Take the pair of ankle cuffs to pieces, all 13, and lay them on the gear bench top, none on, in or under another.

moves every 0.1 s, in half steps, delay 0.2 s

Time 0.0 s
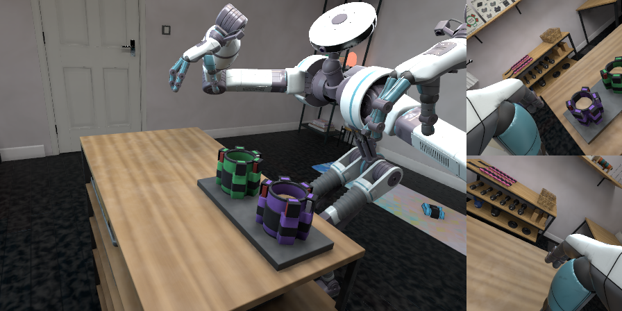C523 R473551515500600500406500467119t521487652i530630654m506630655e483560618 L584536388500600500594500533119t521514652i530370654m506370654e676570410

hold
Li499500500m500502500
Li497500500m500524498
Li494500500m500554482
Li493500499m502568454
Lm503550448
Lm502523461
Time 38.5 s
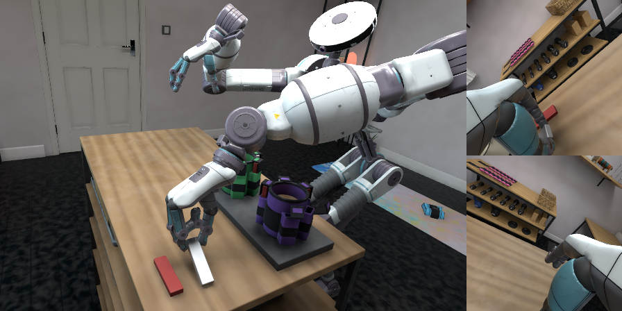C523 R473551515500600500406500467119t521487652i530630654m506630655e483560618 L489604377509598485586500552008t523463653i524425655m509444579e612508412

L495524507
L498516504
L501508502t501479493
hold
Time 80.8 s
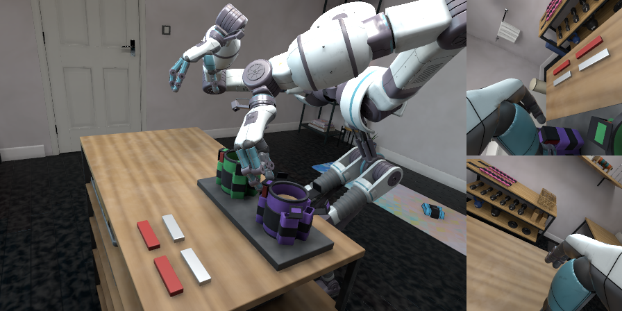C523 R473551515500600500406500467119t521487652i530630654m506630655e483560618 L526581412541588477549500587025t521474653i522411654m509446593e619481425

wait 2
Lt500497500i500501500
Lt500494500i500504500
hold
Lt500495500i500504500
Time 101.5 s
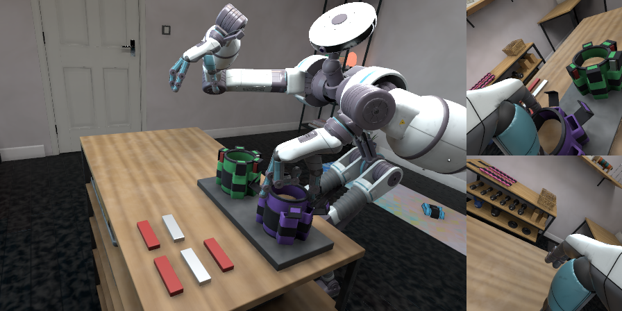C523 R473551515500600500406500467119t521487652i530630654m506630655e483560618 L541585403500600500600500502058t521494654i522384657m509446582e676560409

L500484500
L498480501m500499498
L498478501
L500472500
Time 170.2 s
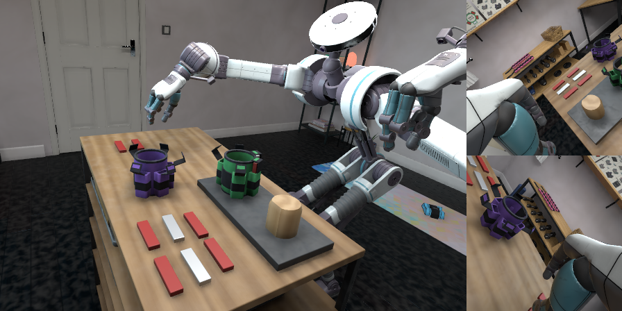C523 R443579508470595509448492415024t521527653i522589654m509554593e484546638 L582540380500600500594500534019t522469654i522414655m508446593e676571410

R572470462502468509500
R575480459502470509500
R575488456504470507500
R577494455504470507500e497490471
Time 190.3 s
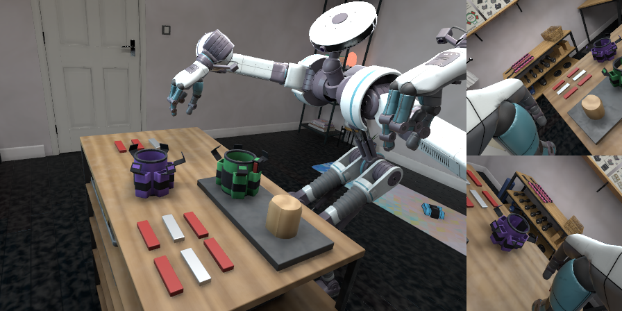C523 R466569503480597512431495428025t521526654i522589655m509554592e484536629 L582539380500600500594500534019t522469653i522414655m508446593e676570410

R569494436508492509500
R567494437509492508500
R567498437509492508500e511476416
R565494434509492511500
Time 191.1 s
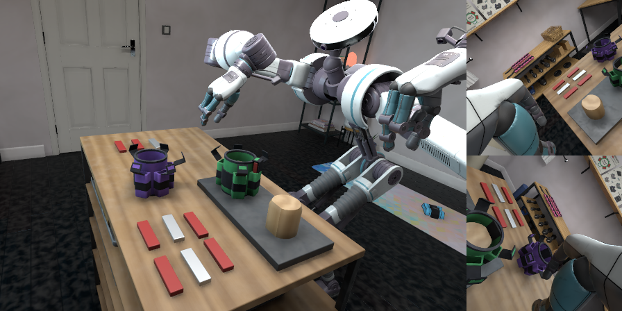C523 R491568478466592521440496420025t521526654i522589655m509554592e487528599 L582540380500600500594500534019t522469653i522414655m508446593e676570411

R569506436508492509500 Le499506496
R568498434505492509500e538472417
R569514439508494506500e546458421 Le499508496
R566502435506494508500e554440424
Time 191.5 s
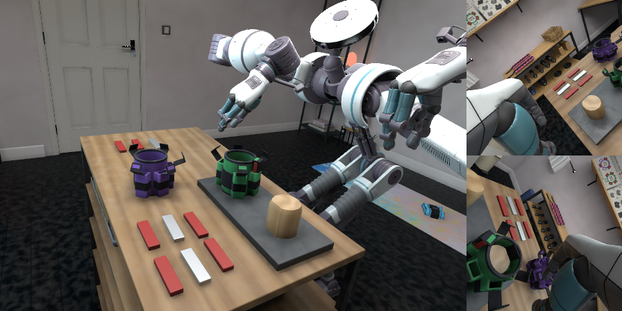C523 R507568463459588525445498416025t521526654i522589655m509554592e495524576 L582540380500600500594500534019t522469654i522414655m508446593e676570411

R567516437507494505500
R563510435505494506500e548490427
R561514439504494505500
R553518448504494505500
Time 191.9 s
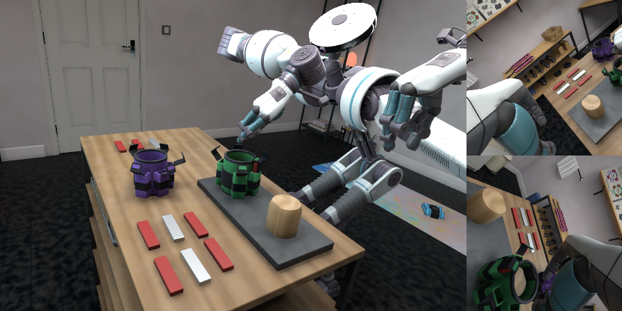C523 R519569451454585527448499414025t521526654i522589655m509554592e503516564 L582540380500600500594500534019t522469653i522414655m508446593e676571410

R544520459502496506500
R527526473
R511532485501498502500e503528482
R500534497500498500500
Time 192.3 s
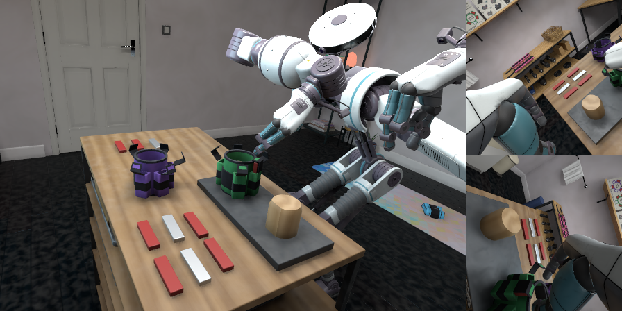C523 R529574440450582528451500413025t521526654i522589655m509554592e513518548 L582540380500600500594500534019t522469653i522414655m508446593e676571410

R496532501
R495530504
R496520501
R498512501
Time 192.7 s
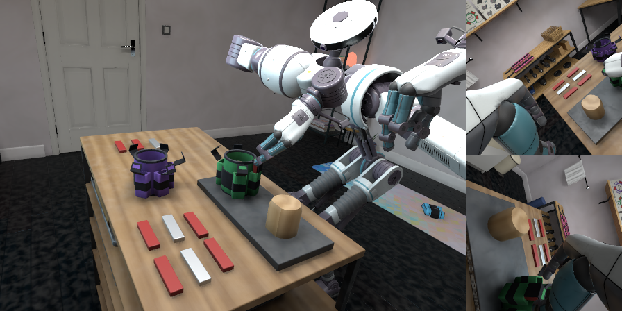C523 R529580440450582528451500413025t521526654i522589655m509554592e512523548 L582540380500600500594500534019t522469653i522414655m508446593e676570411

R500504500
R500500500
hold
Rt500502500
Rt500505500i500496500
Rt500506500
Rt500505500i501496500
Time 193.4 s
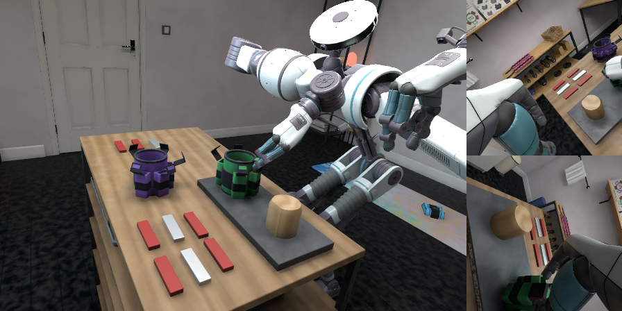C523 R529582440450582528452500413024t522527654i522589655m509554592e512524548 L582540380500600500594500534019t522469653i522414655m508446593e676570411

Rt500505500i501496500
Rt500505500i501496500
Rt499500500i500496500
Ri500496500
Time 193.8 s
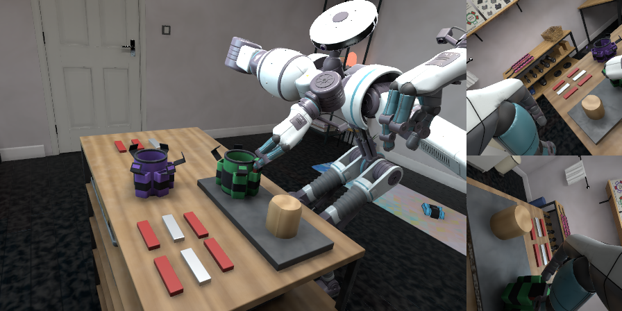C523 R529582440450582528452500413015t522533654i523584655m509554592e512524548 L582540380500600500594500534019t522469653i522414655m508446593e676570411

Rt500498499i500496500
Ri500496500
Rt500502500i500499500
Rt500506499i500497499m500500499
Rt501510499i501494498m500500496
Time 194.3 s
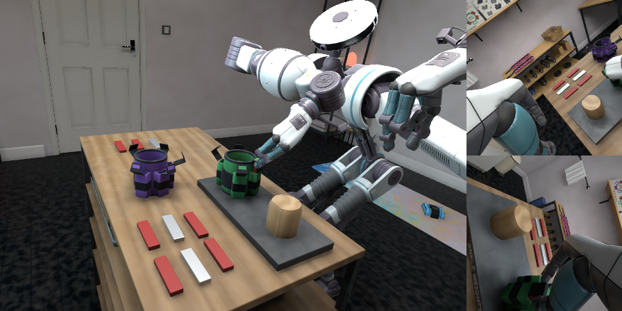C523 R529582440450582528452500413013t521534653i523579655m509554592e512524548 L582540380500600500594500534019t522469653i522414655m508446593e676570411

Rt501510498i502492498
Ri501492498m500500496
Rt500509498i501491498m500500496
Rm500500496
Rm500500496
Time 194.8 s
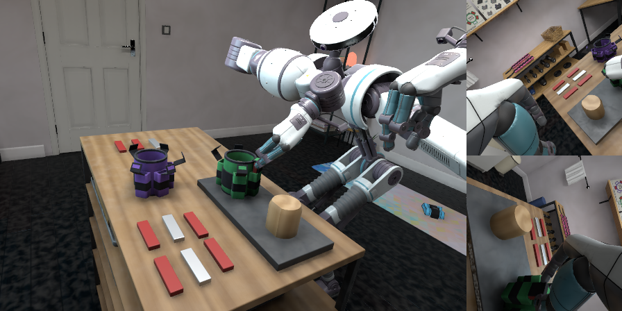C523 R529582440450582528452500413011t522535653i523579655m509554587e512524548 L582540380500600500594500534019t522469654i522414655m508446593e676570411

hold
Rt501509498m500500496
R502500499
R505500496
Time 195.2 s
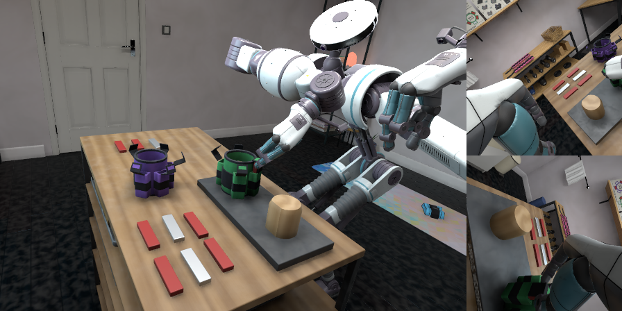C523 R529582440450582528452500413011t521535653i523579655m509555583e512524548 L582540380500600500594500534019t522469653i522414655m508446593e676570411

R509502495i501492498m500501497
R513502494
R515506493
R516510492
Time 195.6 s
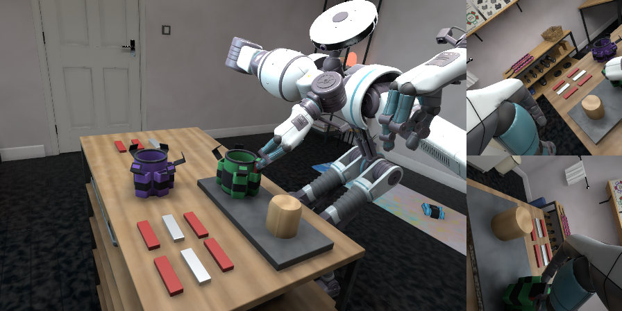C523 R530582439450582528451500413011t521535653i523579655m509555579e513524547 L582540380500600500594500534019t522469653i522414655m508446593e676570411

R516512492
R514516491
R511516494
R507516496
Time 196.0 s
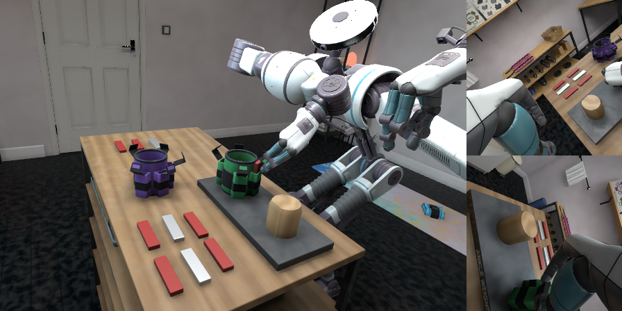C523 R533584438450582528451500413011t521535653i523579655m509556579e514525544 L582540380500600500594500534019t522469653i522414655m508446593e676570411

R506512498
R503510497
R502506499
hold
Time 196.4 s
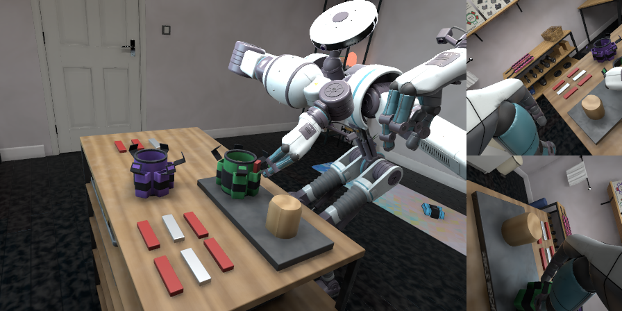C523 R535587437450582528451500413011t521535653i523579655m509556579e515527543 L582540380500600500594500534019t522469654i522414655m508446593e676570411

hold
Rt501506499i501495499
Rt500501500i500499500
Rt500499500i500501500
hold
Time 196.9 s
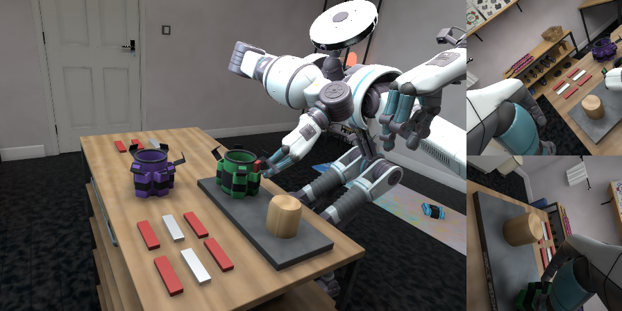C523 R535587437450582528451500413011t522535653i523579655m509556579e515527543 L582540380500600500594500534019t522469653i522414655m508446593e676570411

Rt500499500i500501500
Rt500499500
Rt500496500i499504500
Rt500493500i499507500m500499505
Rt500495500m500500507
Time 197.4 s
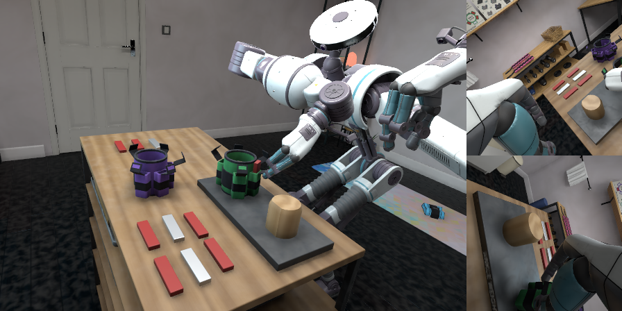C523 R535587437450582528452500413015t521533653i523581655m509556579e515527543 L582540380500600500594500534019t522469653i522414655m508446593e676570411

Rm500500507
Rm499500508
Rm499500507
Rm500499505
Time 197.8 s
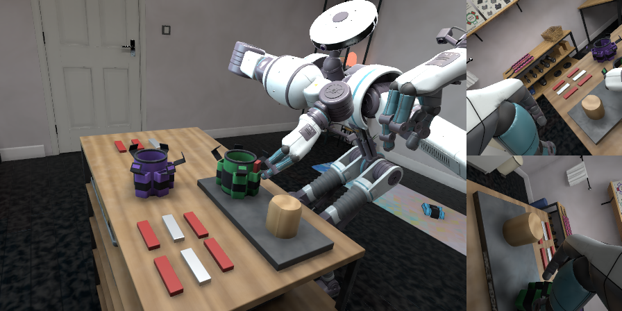C523 R535587437450582528452500413023t521528653i522588655m509555587e515527543 L582540380500600500594500534019t522469653i522414655m508446593e676570411

Rm500500503
R498500501m500500502
R493498504
R485496507
R480496511
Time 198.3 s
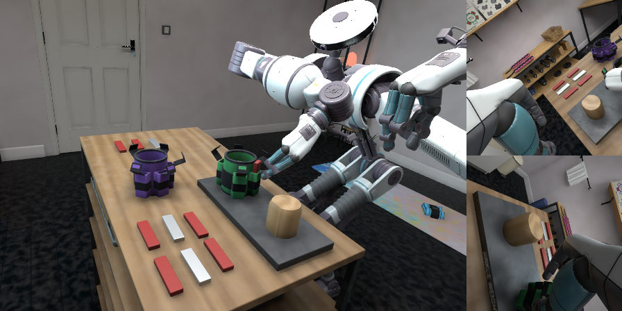C523 R535587437450582528452500413023t521528653i522588655m509554592e515527543 L582540380500600500594500534019t522469653i522414655m508446593e676570411

R476496512
R473494514e485490520
R476492515
R479494512
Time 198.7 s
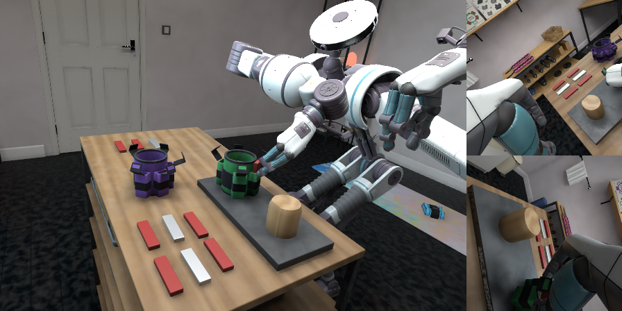C523 R530586439450582528452500413023t521528653i522588655m508554593e512526547 L582540380500600500594500534019t522469653i522414655m508446593e676570411

R485498507
hold
hold
hold
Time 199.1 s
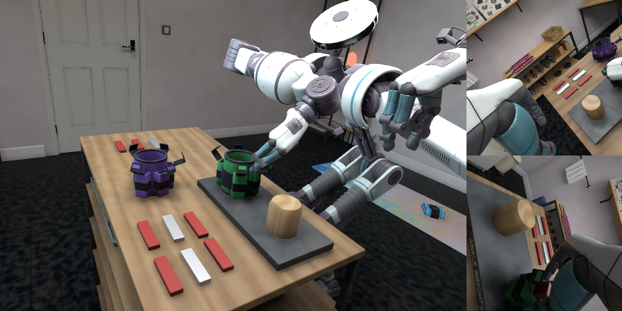C523 R526585441450582528452500413023t521528653i522588655m508554593e510526549 L582540380500600500594500534019t522469653i522414655m508446593e676570411

R502500499t500503500i500496500
R502502499t500505500i501494500
R502502499t500505500i501494500
Rt500505500i501494500
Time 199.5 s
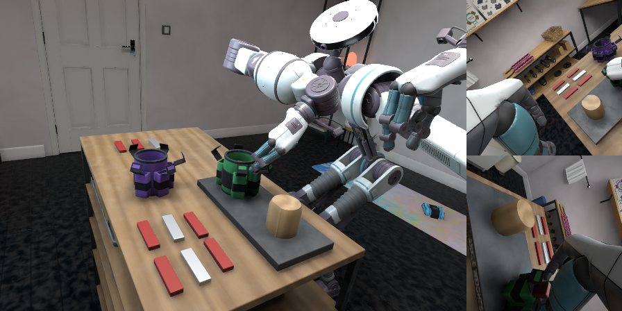C523 R527585441450582528452500413019t521530653i522585655m508554593e510526549 L582540380500600500594500534019t522469654i522414655m508446593e676570411

Rt500504500i500494500
Rt500504500i500494500
Rt500504500i501494500
Rt500504499i501494498
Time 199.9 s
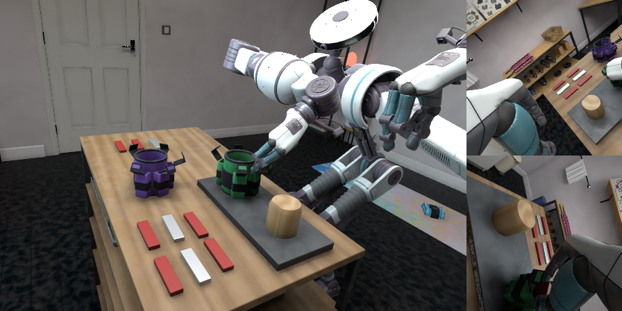C523 R527585441450582528452500413011t521535653i523579655m508555593e510526549 L582540380500600500594500534019t522469653i522414655m508446593e676570411

Rt501513496i502486495m500500497
Rt502521493i503479492m500499496
Rt502524492i503478492
Ri504478492m500500496
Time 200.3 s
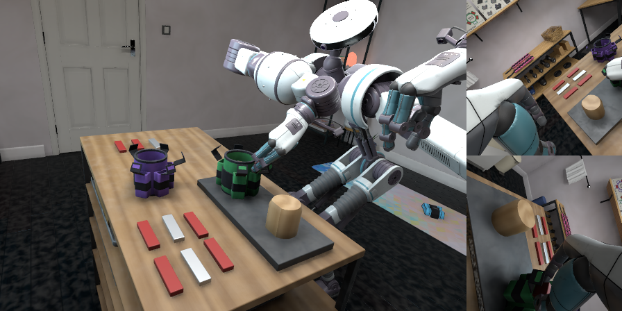C523 R527585441450582528452500413009t522536653i524576655m508555591e510526549 L582540380500600500594500534019t522469653i522414655m508446593e676570411

Rt502523493m500500496
Rm500500496
Rm500500496
hold
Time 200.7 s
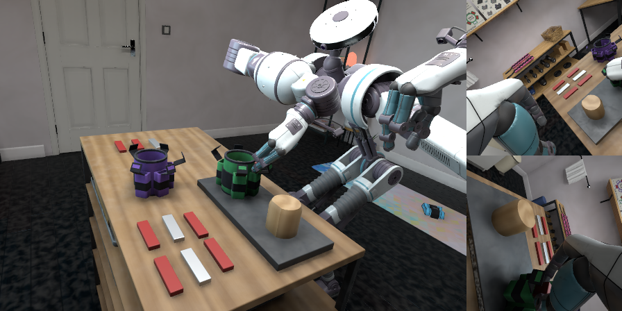C523 R527585441450582528452500413008t522536653i524576655m509554586e510526549 L582540380500600500594500534019t522469654i522414655m508446593e676570411

Rm500500496
R501494502
R503488500m500500496
R502474499
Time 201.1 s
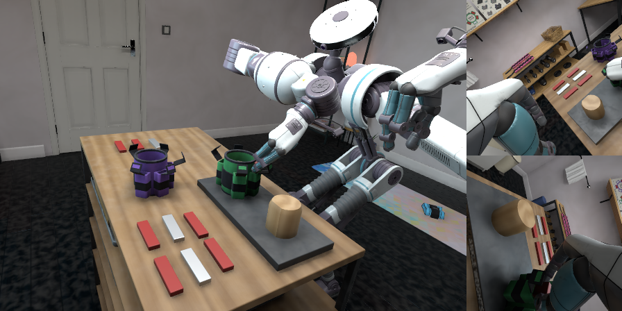C523 R527585441450582528452500413008t522536653i524576655m509554582e510526549 L582540380500600500594500534019t522469653i522414655m508446593e676570411

R500462500
R501446502m500502499e504470505
R501438502
R500430500
